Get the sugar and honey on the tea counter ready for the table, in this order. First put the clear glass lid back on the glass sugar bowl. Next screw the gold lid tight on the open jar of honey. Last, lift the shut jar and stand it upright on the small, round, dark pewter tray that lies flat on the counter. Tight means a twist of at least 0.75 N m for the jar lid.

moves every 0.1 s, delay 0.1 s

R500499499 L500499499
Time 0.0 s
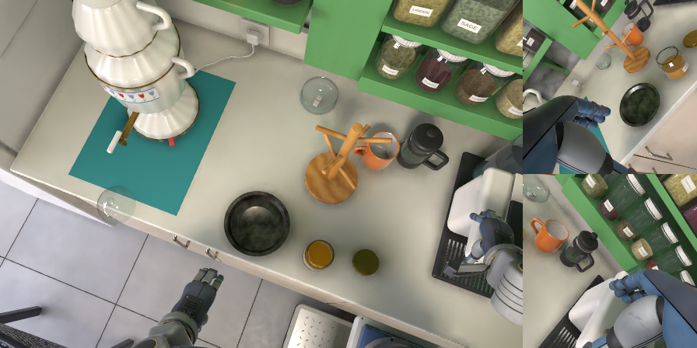C572 R602707278500600500535500594081t513490603i518589604m503589605r489590602e627612196 L476711250500600500465500406081t513510603i518411604m503411605r489410602e530620223

L500500499
L498503501500502501500
L494507504499504502500
L490513508498506502500e486508503
L486519512498508503500e480511503
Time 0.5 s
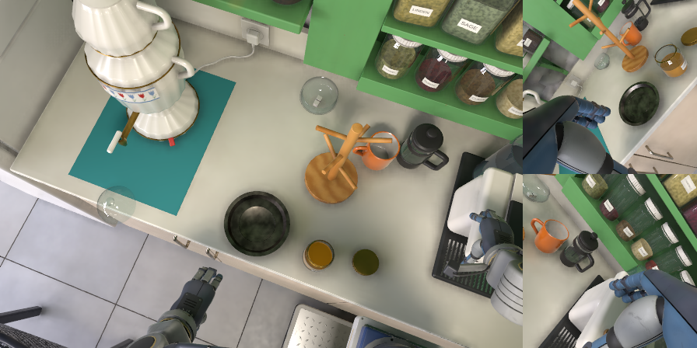C572 R602707279500600500535500594081t513490603i518589604m503589605r489590602e627612196 L474713251499600499462499407081t513510603i518411604m503411605r489410602e529621224

L482523516499510505500e475514505
L480528521500512506500e472518506
L478532526501513507500e468523505
L477535531503514508500e465527503
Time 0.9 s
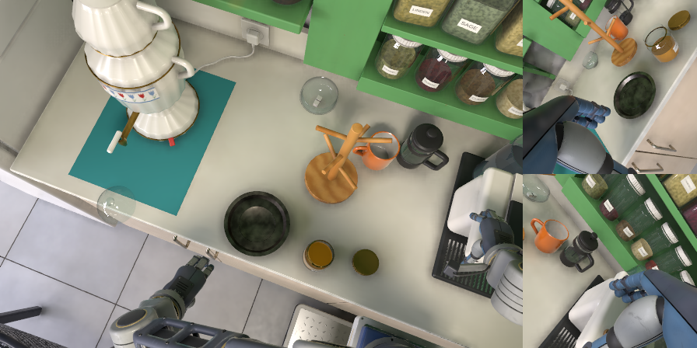C572 R602707279500600500535500594081t513490603i518589604m503589605r489590602e627612196 L467723258492600498449494414081t513510603i518411604m503411605r489410602e519627226

L476536536505515509500e464530501
L476537540507514509500e463535499
L476535543510513510500e464538497
L475531545513511511500e465541494
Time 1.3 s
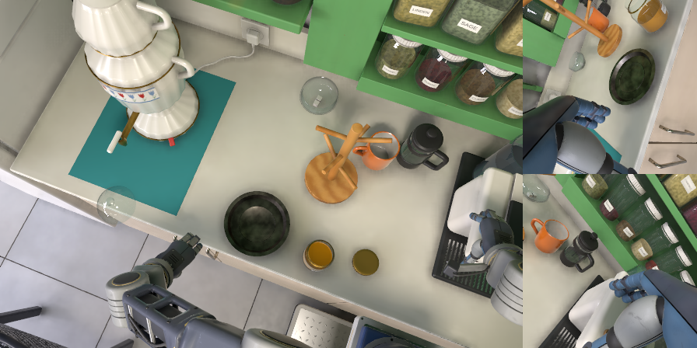C572 R602707279500600500535500594081t513490603i518589604m503589605r489590602e627612196 L456739274481598507433492426081t513510603i518411604m503411605r489410602e503640227

L474526546515509511500e468543491
L472521544516506512500e470545489
L470515541518502512500e474545487
L468508535518499512500e477545485
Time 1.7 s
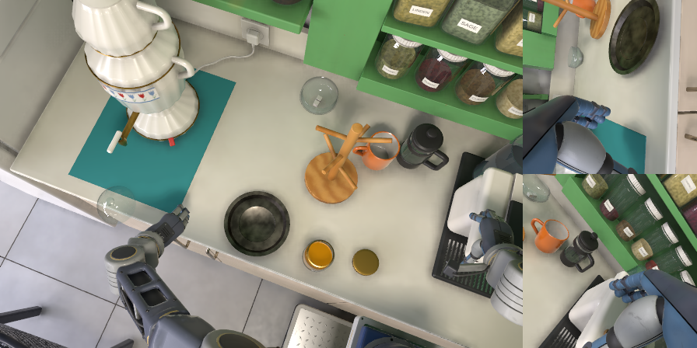C572 R602707279500600500535500594081t513490603i518589604m503589605r489590602e627612196 L444750294468590529424494435081t513510603i518411604m503411605r489410602e489659224

L466503528517497511500e481544484
L464499521516495511500e485542484
L463498513515492510500e488539485
L464496506514491508500e492534486
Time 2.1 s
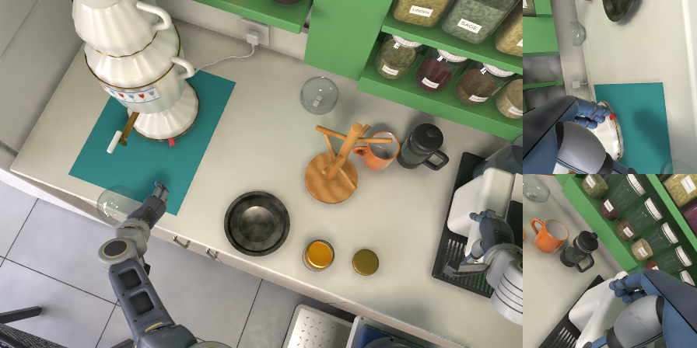C572 R602707279500600500535500594081t513490603i518589604m503589605r489590602e627612196 L429752308453574548427499431081t513510603i518411604m503411605r489410602e481677218

L467496500511492507500e494531487
L472497496509492506500
L478497495507493505500
L484497495505495503500
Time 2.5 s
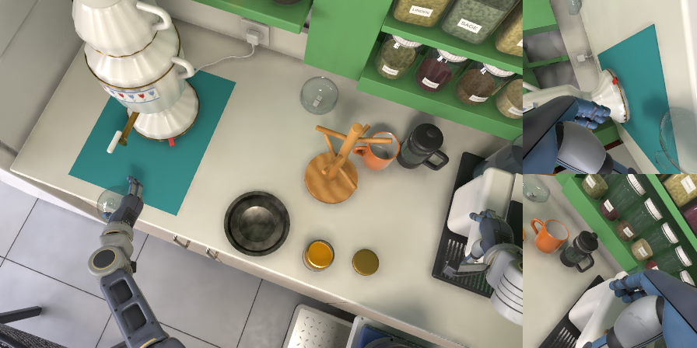C572 R602707279500600500535500594081t513490603i518589604m503589605r489590602e627612196 L415751309440560552436504423081t513510603i518411604m503411605r489410602e478691213

L491498496503497502500
hold
hold
hold
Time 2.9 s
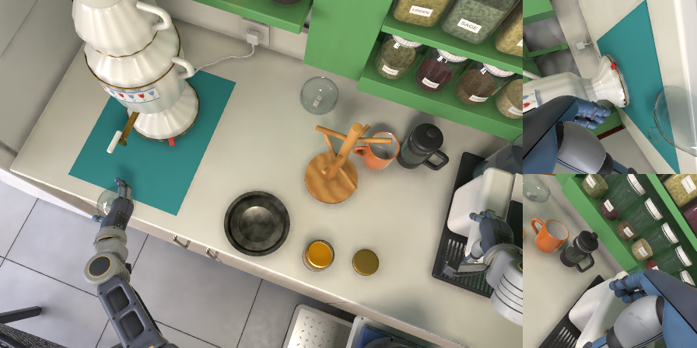C572 R602707279500600500535500594081t513490603i518589604m503589605r489590602e627612196 L410750308435556552440505420081t513510603i518411604m503411605r489410602e478694211

hold
hold
hold
L501498498
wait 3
L499503500t500498500i500501500m500501500r500505500
